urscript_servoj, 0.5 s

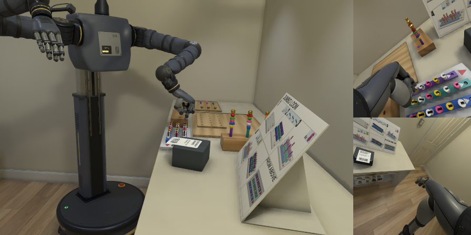R joints 67 97 -48 130 78 -77 46, 415 -400 352, 0 0 -100, 98 -18 0, 96, tips 15 -30 113, 21 123 113, 4 124 114, -13 124 110, -29 118 91. L joints 80 22 -105 96 48 -94 128, 544 113 96, 0 0 -100, -68 -73 0, 0, tips 21 -44 81, 17 -48 124, 6 -44 75, -10 -40 66, -22 -38 60. Torso joints 750. Base. Camera 1311 -761 410, -66 70 -26, 72 69 4
servoj([1.1701, 1.6878, -0.8351, 2.2609, 1.3654, -1.3403, 0.7971]) # right
rq_move(0) # right
set_thumb([0.015, -0.030, 0.113]) # right
set_index([0.021, 0.123, 0.113]) # right
set_middle([0.004, 0.124, 0.114]) # right
set_ring([-0.013, 0.124, 0.110]) # right
set_little([-0.029, 0.118, 0.091]) # right
servoj([1.3940, 0.3825, -1.8395, 1.6775, 0.8390, -1.6470, 2.2382]) # left
rq_move(255) # left
set_thumb([0.021, -0.044, 0.081]) # left
set_index([0.017, -0.048, 0.124]) # left
set_middle([0.006, -0.044, 0.075]) # left
set_ring([-0.010, -0.040, 0.066]) # left
set_little([-0.022, -0.038, 0.060]) # left
set_torso([0.750])
set_base([0.000, 0.000, 0.0000])

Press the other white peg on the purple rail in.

servoj([1.1703, 1.6900, -0.8354, 2.2620, 1.3662, -1.3392, 0.7970]) # right
set_thumb([0.015, -0.030, 0.112]) # right
set_middle([0.004, 0.123, 0.114]) # right
set_ring([-0.013, 0.124, 0.111]) # right
set_little([-0.029, 0.120, 0.090]) # right
servoj([1.4093, 0.3826, -1.8426, 1.6832, 0.8545, -1.6500, 2.2370]) # left
set_thumb([0.021, -0.045, 0.081]) # left
set_index([0.017, -0.049, 0.125]) # left
set_base([0.000, 0.000, 0.0004])
